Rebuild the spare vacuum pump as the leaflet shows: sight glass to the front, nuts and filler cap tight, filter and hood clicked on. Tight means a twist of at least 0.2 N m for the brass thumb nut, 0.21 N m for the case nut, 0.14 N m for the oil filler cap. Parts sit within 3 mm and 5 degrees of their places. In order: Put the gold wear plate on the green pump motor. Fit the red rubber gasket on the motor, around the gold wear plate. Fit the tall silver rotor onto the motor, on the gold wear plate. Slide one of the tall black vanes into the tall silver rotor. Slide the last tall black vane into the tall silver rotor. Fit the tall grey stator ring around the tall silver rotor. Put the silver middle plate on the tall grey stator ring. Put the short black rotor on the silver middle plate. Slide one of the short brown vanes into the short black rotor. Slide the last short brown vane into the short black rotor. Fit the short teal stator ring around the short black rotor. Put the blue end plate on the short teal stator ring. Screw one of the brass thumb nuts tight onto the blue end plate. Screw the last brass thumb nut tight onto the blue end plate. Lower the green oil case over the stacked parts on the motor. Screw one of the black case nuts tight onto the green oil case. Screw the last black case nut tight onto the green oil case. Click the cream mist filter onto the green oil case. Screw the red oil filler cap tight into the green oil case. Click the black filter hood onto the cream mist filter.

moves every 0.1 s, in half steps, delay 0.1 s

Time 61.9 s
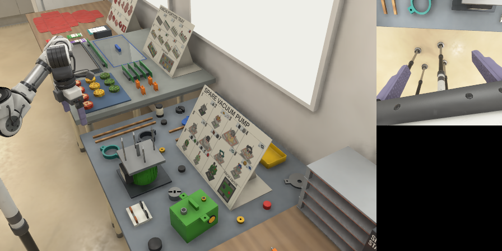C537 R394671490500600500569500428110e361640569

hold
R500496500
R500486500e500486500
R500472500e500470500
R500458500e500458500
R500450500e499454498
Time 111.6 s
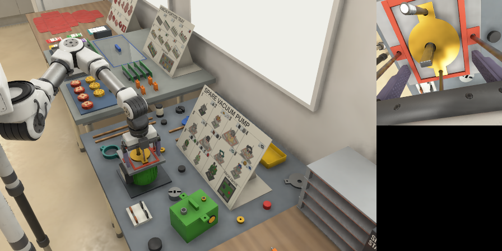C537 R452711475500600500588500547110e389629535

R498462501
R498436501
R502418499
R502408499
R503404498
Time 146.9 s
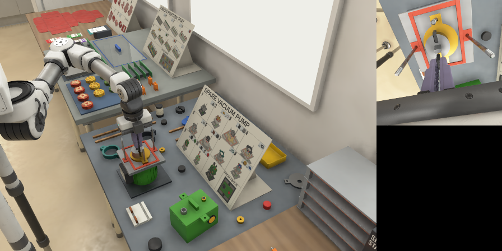C537 R449696477499600500588500547005e382629536

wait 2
R501502502
R502506503
R501508502
R500508500
R500506500
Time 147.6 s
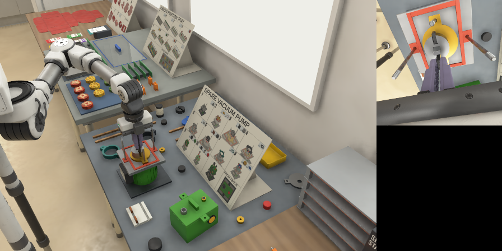C537 R449697477499600500588500547005e382630536

R501504502
hold
R502502499
hold
hold
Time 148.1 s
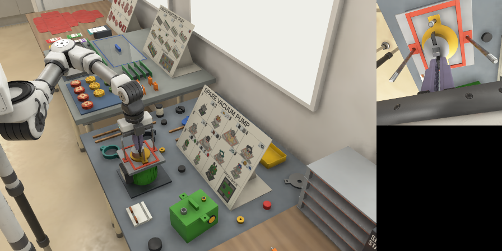C537 R449698477499600500588500547005e382631536

hold
R497500500
R497502500
hold
R500502500
R500502500
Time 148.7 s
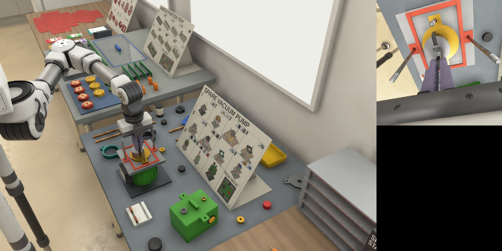C537 R449698477499600500588500547005e382631536

R500502500
R500502500
R500504500
hold
R500502500
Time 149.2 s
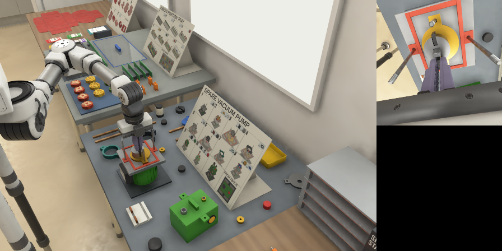C537 R449699477499600500588500547005e382631536

Re498508501
hold
hold
hold
R500504500
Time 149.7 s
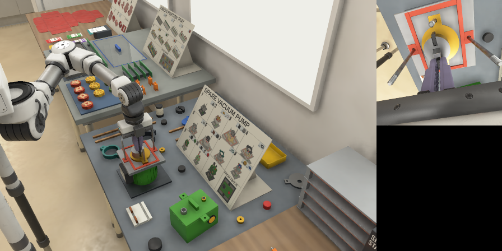C537 R449699477500600500588500547005e382632536

R500506500
R500508500
R500510500
R500510500
R500508500
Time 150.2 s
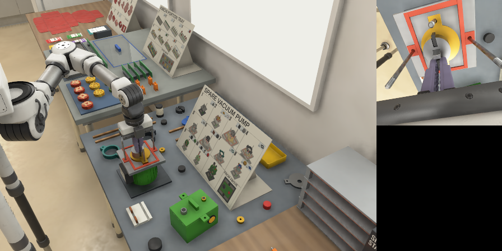C537 R449701477499600500588500547005e382633537

R499506498
R499506498
R500504500
R500502500
hold
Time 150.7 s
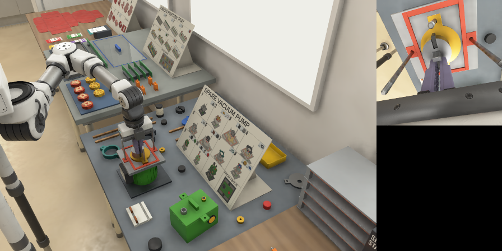C537 R449703477500600500588500547005e382634537

hold
hold
R500502500
hold
hold
R500504500500500500515
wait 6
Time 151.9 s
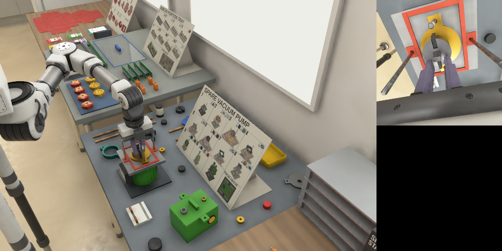C537 R449703477500600500588500548020e382634537

hold
R500486500
R500466500
R500440500
R498422504
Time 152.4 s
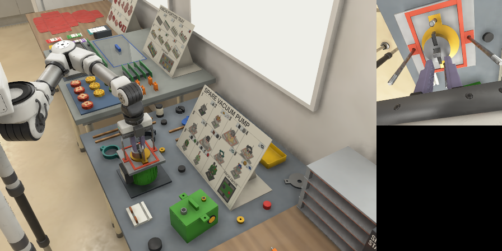C537 R449698477500600500588500547020e382632536

R499418513500504500500
R499428526500512500500
R499458540500522500500
R499490550500530500500
R500504549498534501500
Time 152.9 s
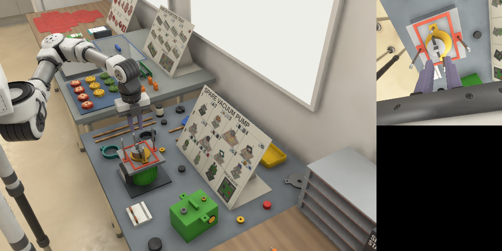C537 R449681483500600500593500537020e376625536

R501506546500534500500
R499506540500534500500
R497504537500534500500
R498502536500534500500
R498502536503534500500
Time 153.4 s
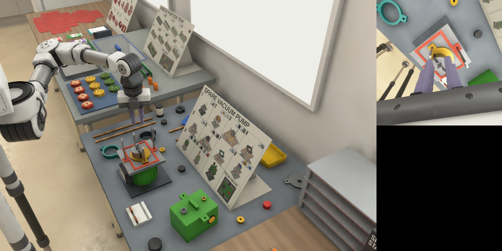C537 R448682495500600499600500505020e369631537

R497502534503534500500
R499502533500534500500
R498504531500534500500
R498504531500534500500
R498504528500534500500
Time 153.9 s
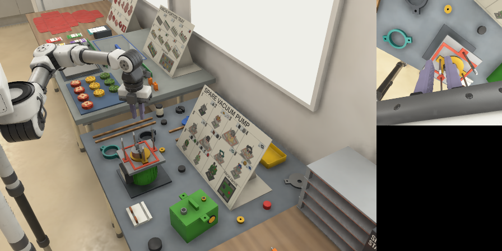C537 R448683504500600500596500473020e365635537

R498502528500534500500
R499502530500534500500
R499502530500534500500
R498502531500532500500
R499502533502532499500
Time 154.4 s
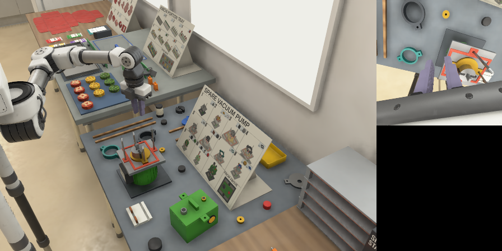C537 R447684512500600499583500444020e362638537

R499502533502534499500
R500502532500534500500
R500504532500534500500
R499504533500534500500
R497504537500534500500
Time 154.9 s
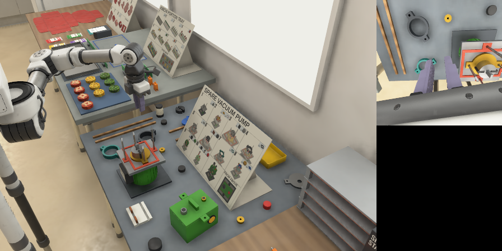C537 R447684521500600500561499421020e359640537

R496504540500534500500
R497506541501534502500
R497510541503534500500
R500522544502534499500
R499536547500532500500
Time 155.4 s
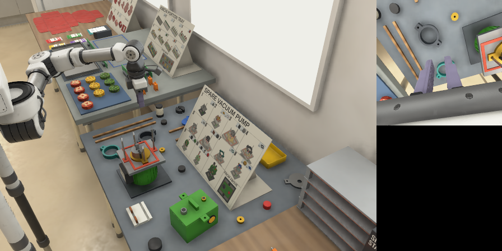C537 R446686532500600500532500405020e358642537

R497560544500520500500
R497582534
R498588518
R500584507
R501564502
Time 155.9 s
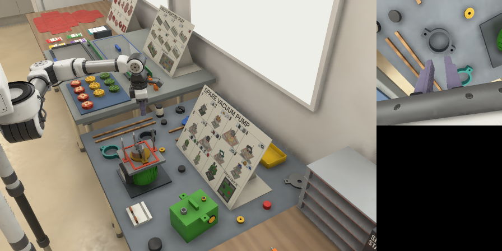C537 R446705540500600500521500402020e356651537

R502544499
R502522499e500518497
hold
hold
hold
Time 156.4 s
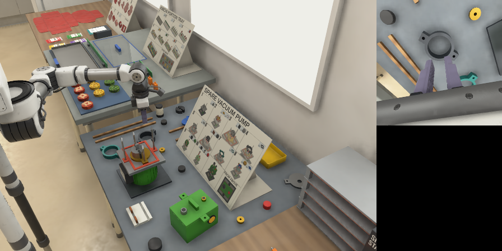C537 R446714540500600500521500402020e356657536

R498514501500500500540
R498530501500500500540
R499550498500500500540
R502560499500500500540
R502564499500500500540
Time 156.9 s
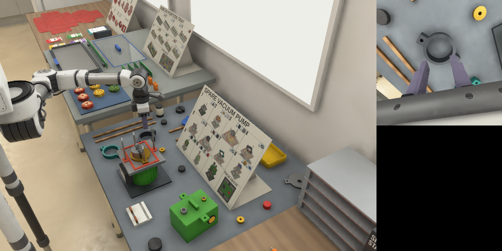C537 R446722540500600500521500402045e356659535

R502558499500500500539
R500546500
R498534501e498524494
R497526500
R499520498
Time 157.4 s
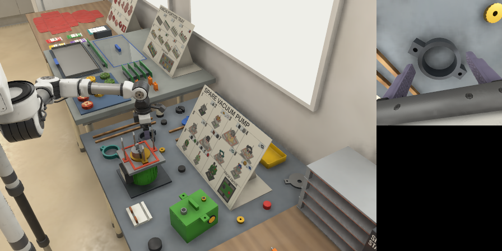C537 R446735540500600500521500402092e356666534

R500514500
R500510500
hold
R500502500
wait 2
R500500500500500500460
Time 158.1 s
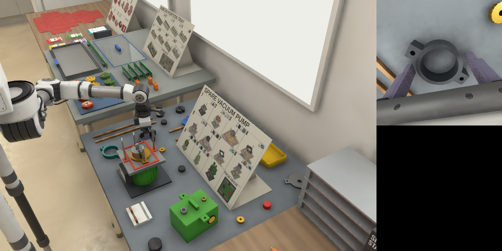C537 R446738540500600500521500402092e356668534

R500500500500498500460
R500500500500500500460
R500500500500500500460
R500500500500500500490
R500500500500500500490
R499500498500500500490
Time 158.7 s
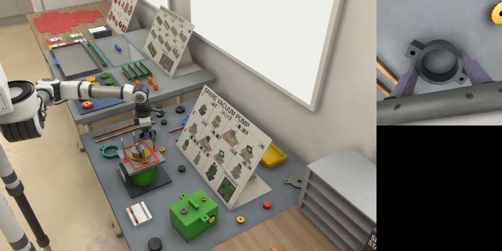C537 R446738540500600500521500402076e356668534

hold
R500500500
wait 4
R498484501500498500500
R498464501500494500500
R500436500500490500500
R502414499500486500500
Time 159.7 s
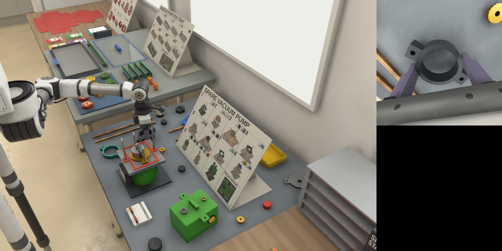C537 R446733540500600500524500403076e356667534

R502404499500480500500e497464507
R500400500500476500500
R500400500500474500500
R502400499500472500500
R502400499500470500500
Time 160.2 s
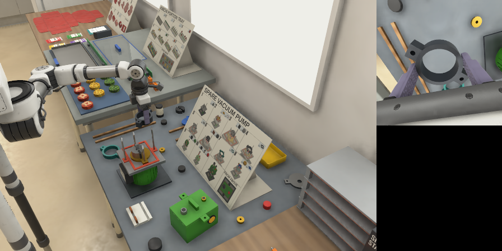C537 R446707540500600500544500410076e356656536

R500402497500470500500
R500406490500468500500e501428502
R501412477500468500500
R502428452500468500500e508442497
R507450427498468501500
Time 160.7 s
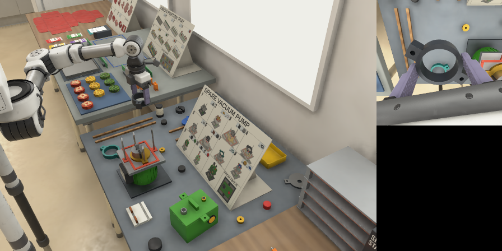C537 R446682536500600500569500427076e357639537

R506472412498468501500
R505486403500468500500
R501498401500470500500
R502500403500472500500
R502502403499474498500
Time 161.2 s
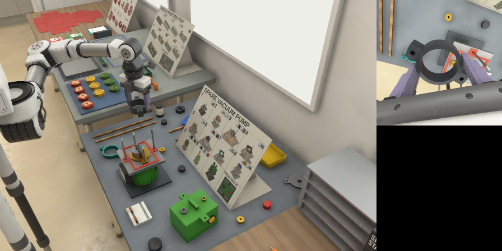C537 R447677511500600500587500450076e361632536

R500500404497476500500
R502498413498478501500
R502498423500482500500
R502504434499488498500
R502512447499492498500
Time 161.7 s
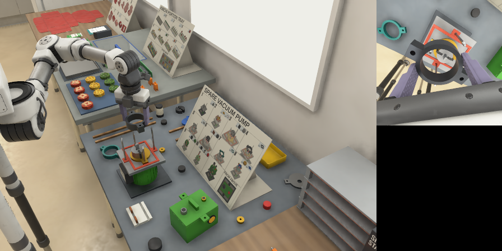C537 R448678488500600500595500469076e370626536

R501518467
R501522484
R501522494498500501500
R500518497
R500508500
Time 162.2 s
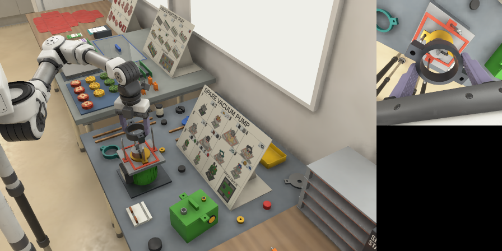C537 R448684482500600499596500472076e375627536

R500502500
hold
hold
R500502500
R500506500
R500508500
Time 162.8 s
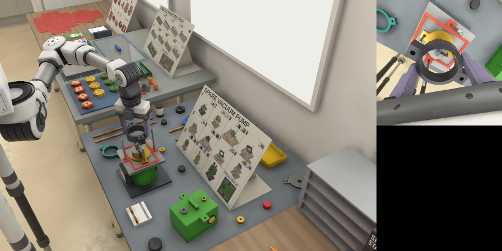C537 R448685482500600499596500472076e376628536

R501506502
R500504500
R500502500
R500502500
hold
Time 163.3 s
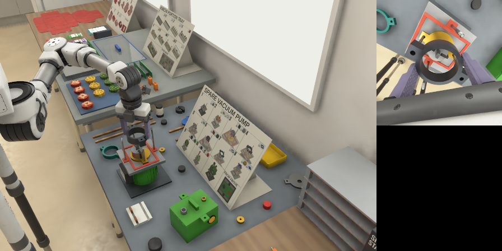C537 R448687482500600499596500472076e376629536

hold
hold
R499498498
R499500498
R499502498
R500502500
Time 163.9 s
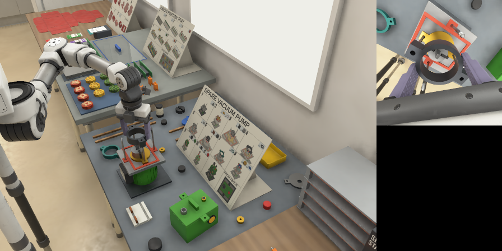C537 R448688482500600499596500472076e376629536

R500502500
R502504499
R502506499
R500508500
R499512498
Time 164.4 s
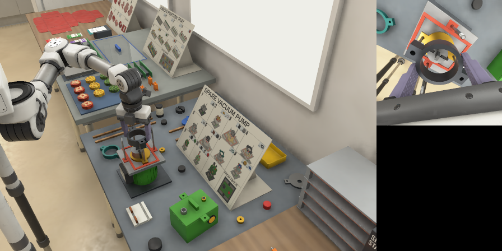C537 R448690482500600500596500472076e376630537

R499514498
R499514498
R500514500
R500514500
R499514498
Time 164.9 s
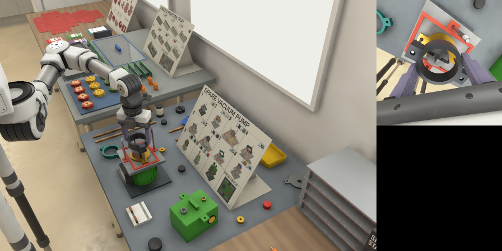C537 R448694482500600499596500472076e377632537

R499514498
R500512500
R500510500500500500500
R500508500
R500504500
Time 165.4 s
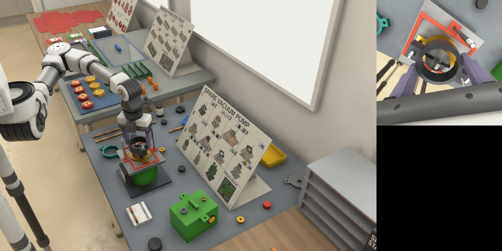C537 R448698482500600500596500471076e377634537

R500502500
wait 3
R500498500
hold
R500500500
hold
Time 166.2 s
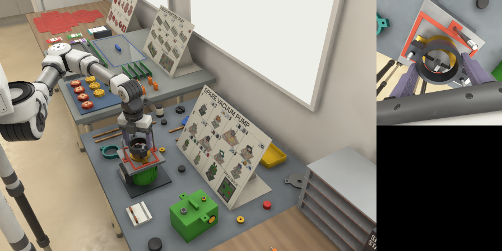C537 R448699482500600500596500471076e377635537

hold
R500498500
R500500500
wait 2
R500500497
hold
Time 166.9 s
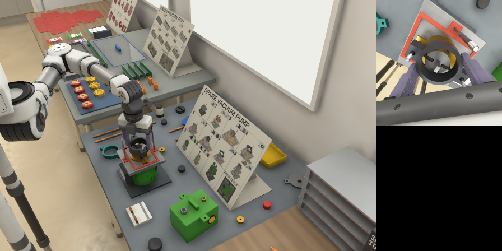C537 R448700482500600500596500471076e377635537

R499502498
R500502500
hold
R500500500
hold
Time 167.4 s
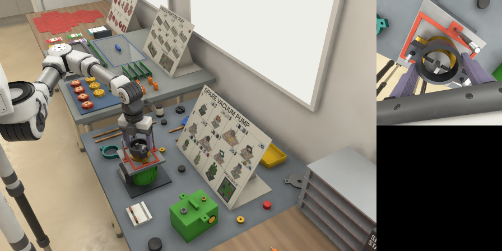C537 R448701482500600500596500471076e377635537

hold
hold
R500500500
R500504500
R500508500
R500508500
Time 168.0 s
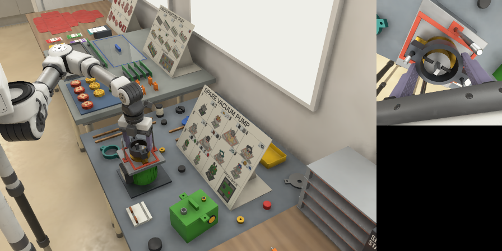C537 R448702482500600500596500471076e377636537

R498508501
R497506500
R497506500
R498506501
R498506501
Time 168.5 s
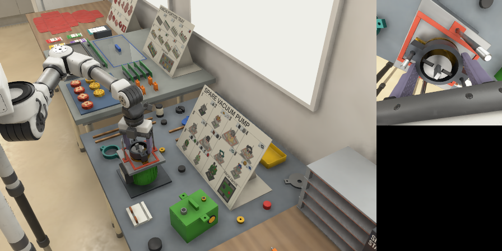C537 R448705482500600500596500471076e377637537

R498502501
R498502501
hold
hold
R500502500500500500514
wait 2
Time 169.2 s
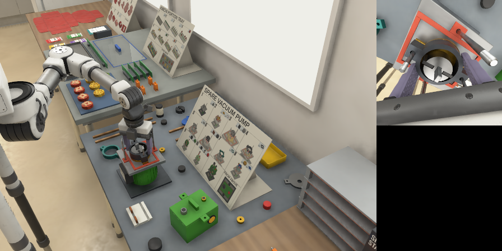C537 R448706482500600500596500471076e377638538

hold
hold
hold
hold
hold
R500482500
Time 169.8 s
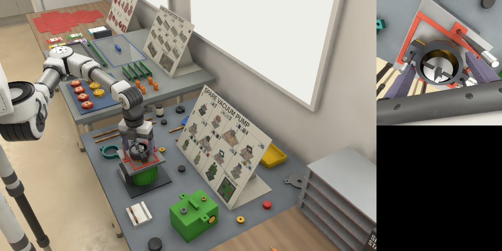C537 R448706482500600500596500471090e377638538

R500464500
R500440500
R500422500e495468496
R502412499
R502408499
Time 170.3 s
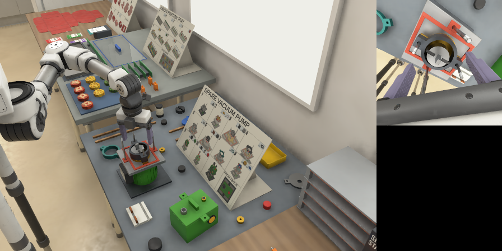C537 R448692482500600500596500471090e376632537

R506406498
R516410498
R542430500500504500500
R569454500500506500500
R589478501501508502500
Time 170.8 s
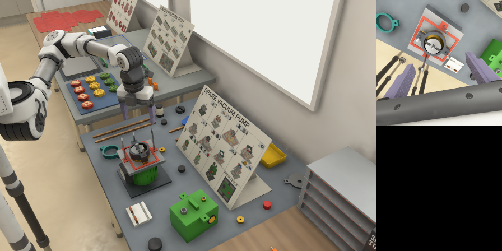C537 R454670482501600500595499470090e379621535

R598494499500510500500
R598500499500512500500
R598498499500512500500
R598498499502514499500
R595498499502516499500
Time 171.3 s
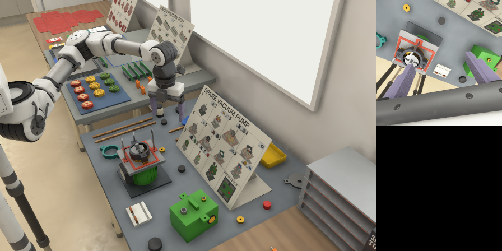C537 R480667481499600499592501460090e402620529

R598496499500514497500
R601496497500514497500
R601498497502514499500
R598500497502514499500
R598502497502514499500
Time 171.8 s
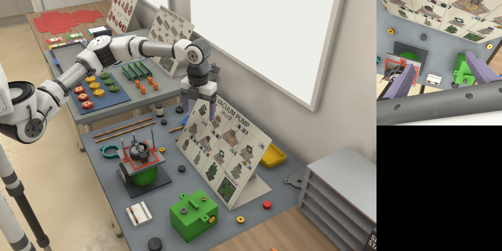C537 R507666480499600500586501448090e423621518

R598504497502514499500
R594500497500510497500
R587496502500508497500
R568496503502506499500
R546500502502504499500
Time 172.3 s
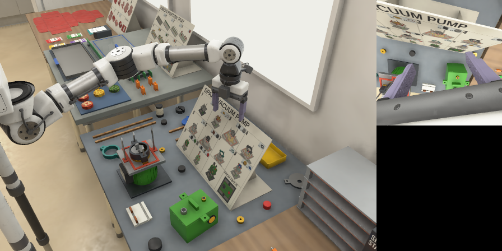C537 R531666480499600499580500440090e443623499

R523500501
hold
R501500502
hold
hold
hold
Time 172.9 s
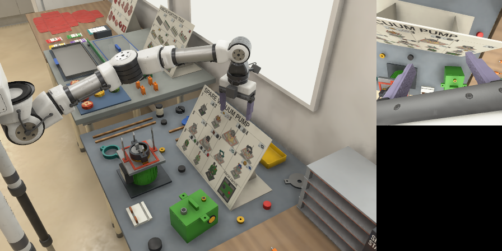C537 R535666480500600500579500439090e448624491

B503499499
B512496498
B524491496
R506506501 B537487493
B546483490
B553481489
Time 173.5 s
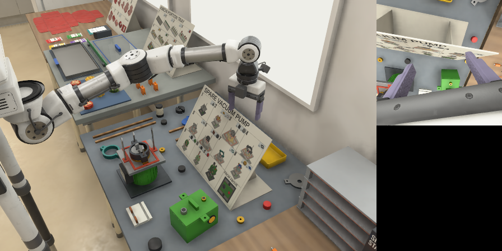C537 R546665479500600500578500438090e458624492

B557479489
B559478489
B557479489
B553481489
B545484491
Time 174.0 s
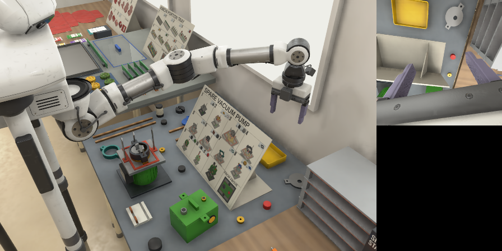C537 R581666473500600500576500435090e493624490

B535487493
B524491495
B512496497
hold
hold
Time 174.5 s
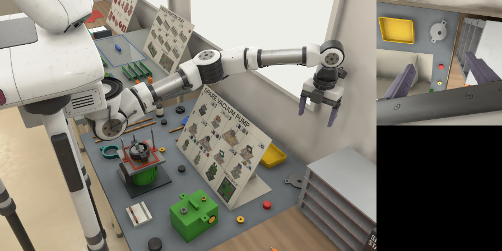C537 R600666469499600500574501433090e513624488

hold
hold
hold
hold
hold
